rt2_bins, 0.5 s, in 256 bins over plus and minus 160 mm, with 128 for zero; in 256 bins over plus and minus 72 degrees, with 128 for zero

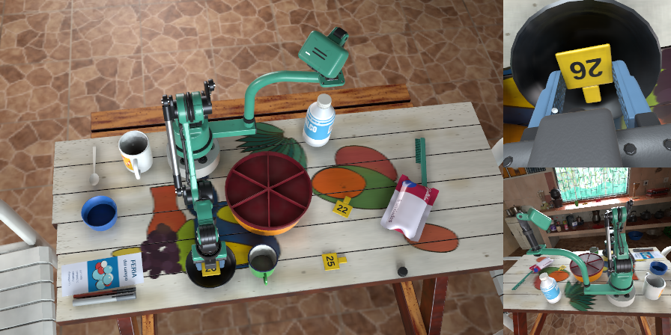R 330 14 35, 0 0 -100, 0 -100 0, 43. Camera 801 11 1300, -50 10 -86, 14 99 3

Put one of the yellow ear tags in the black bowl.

0 128 128 118 128 128 128 61
